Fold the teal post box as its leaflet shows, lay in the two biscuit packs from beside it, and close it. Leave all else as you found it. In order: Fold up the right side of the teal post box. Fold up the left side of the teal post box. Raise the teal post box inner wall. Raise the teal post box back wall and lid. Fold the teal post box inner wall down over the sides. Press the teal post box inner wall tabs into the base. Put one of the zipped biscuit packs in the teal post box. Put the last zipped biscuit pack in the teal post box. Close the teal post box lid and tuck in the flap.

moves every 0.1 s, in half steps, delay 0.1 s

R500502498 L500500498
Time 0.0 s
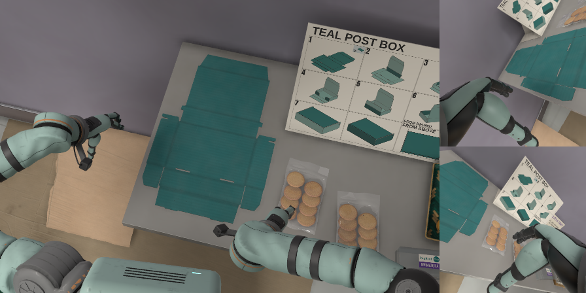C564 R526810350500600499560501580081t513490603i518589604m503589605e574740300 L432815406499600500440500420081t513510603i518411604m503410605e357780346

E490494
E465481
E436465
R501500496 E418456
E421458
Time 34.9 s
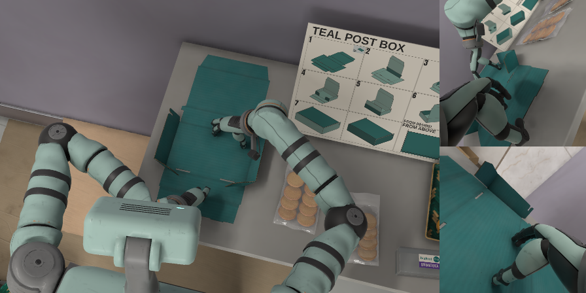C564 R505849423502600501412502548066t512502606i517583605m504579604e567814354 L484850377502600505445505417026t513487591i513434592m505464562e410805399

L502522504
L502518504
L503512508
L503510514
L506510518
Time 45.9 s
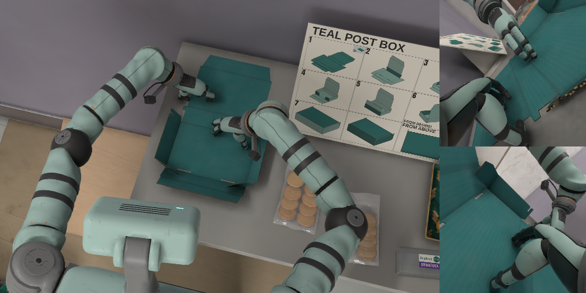C564 R505850423501600501412501548070t512497605i517582605m503577604e567814354 L485853454512599507401511511028t512489591i513435592m505464562e415810398

L508502495503500494500t502496499
L507494493507502489500t503495499e470502501
L507488491514502483500e456506498
L509484489522502476500t503494498e445518493
L507478485528504473500e441526489
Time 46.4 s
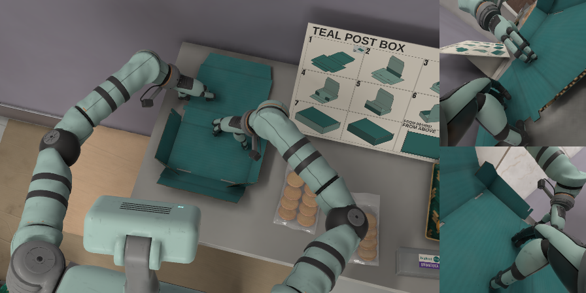C564 R505850423501600501412500548070t513497605i517582605m504577604e567814354 L485851454521597515403519513028t512489592i513435592m505464562e409811398

L504476482532506473500t503494497e441532487
L496476482536506473500t500501500e440536482
L494476480540508472500t498503501e446538477
L494476474542508476500t498503501
L495478472542506480500
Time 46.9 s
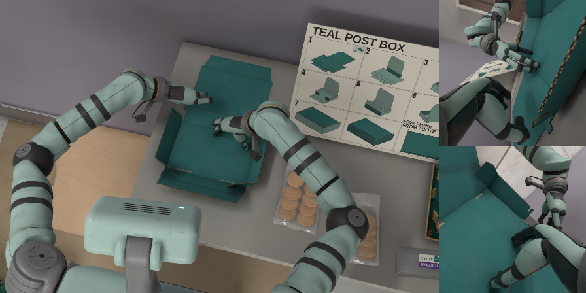C564 R506850423501600501412500548070t513497605i517582605m504577604e567814354 L486842449545578543411536529024t514486590i513435592m505464562e392819394

L496482474535504487500
L496488476523502492500
L499496486512500495500
L502502498
L505512510494500503500
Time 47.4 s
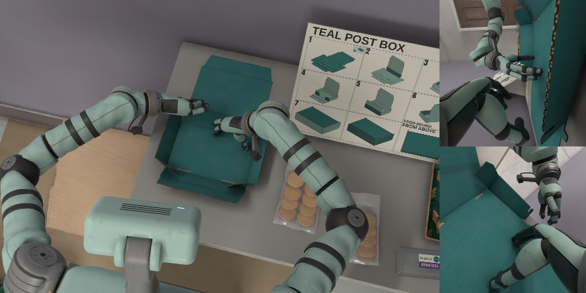C564 R505850423501600501412500548070t513497605i517582605m504577604e567814354 L485837444553561559415536539025t513487590i513435592m505464562e382825388

L506518522484500505500
L506522526474500506500
L504524526467500507500
L498528526463500510500
L492528527463500510500
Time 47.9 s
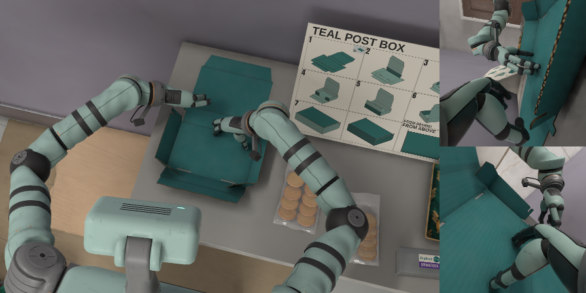C564 R505850423501600501412500548070t513497605i517582605m504577604e567814354 L485842449549575543413539531025t513487590i513435592m505464562e389823391

L486516527472500507500
L485508530482498504500
L493520533490492501500
L505534532494486499500
L508526519
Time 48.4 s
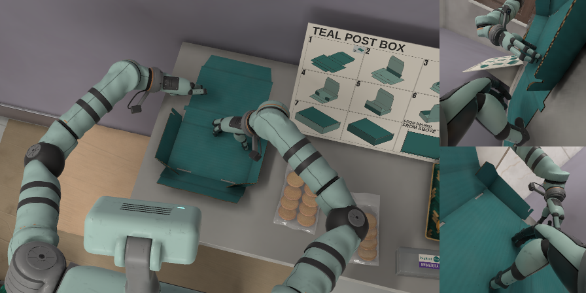C564 R505850423501600501412500548070t513497605i517582605m504577604e567814354 L483847457546584529411541520025t513487590i513435592m505464562e398821394

L505512508500496500500
L500504502
hold
L500504500498500502500
L502504498491500513500
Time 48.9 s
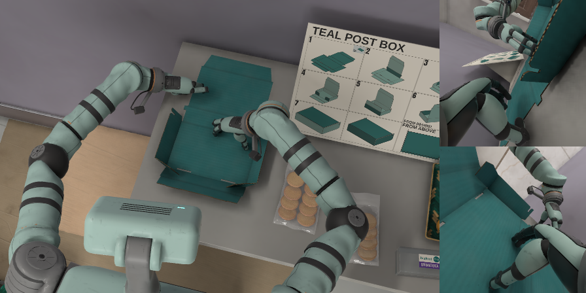C564 R505850423501600501412500548070t513497605i517582605m504577604e567814354 L483849459545584530411542516025t513487590i513435592m505464562e400822394

L503504494484502524500
L503506490475502536500
L503506488470502543500
L501504490477502534500
L499504494486500521500
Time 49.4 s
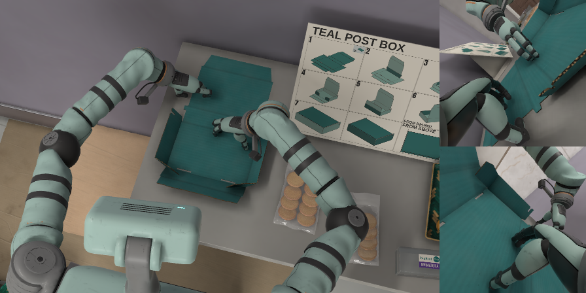C564 R505850423501600501412500548071t513497605i517582605m504577604e567814354 L483850456519597511402518512025t513487590i513435592m505464562e408812398

L502512498493500511500
L504520500
L504522500
L506518497
L510510497
